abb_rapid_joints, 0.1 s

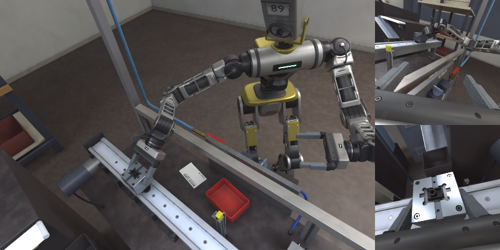R joints 16 72 4 92 -147 69 46, 488 -643 267, 58 -58 -57, -71 -71 0, 80. L joints 52 2 -23 69 -76 85 -62, 492 -68 304, -25 -96 -9, -97 25 0, 110. Torso joints 363. Camera 962 -363 967, -70 -9 -71, 4 99 -16
T_ROB_R: MoveAbsJ [15.7,71.9,3.8,91.7,-146.6,69.5,45.8], vmax, fine, tool0;
T_ROB_R: g_MoveTo 79.9;
T_ROB_L: MoveAbsJ [52.3,2.5,-22.5,68.9,-76.4,85.2,-62.4], vmax, fine, tool0;
T_ROB_L: g_MoveTo 110.0;
Set_torso [362.5];

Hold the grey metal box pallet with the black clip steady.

T_ROB_R: MoveAbsJ [16.9,72.4,3.4,91.9,-146.1,70.3,45.5], vmax, fine, tool0;
T_ROB_R: g_MoveTo 70.0;
T_ROB_L: MoveAbsJ [52.2,2.6,-22.5,69.1,-76.4,85.2,-62.3], vmax, fine, tool0;
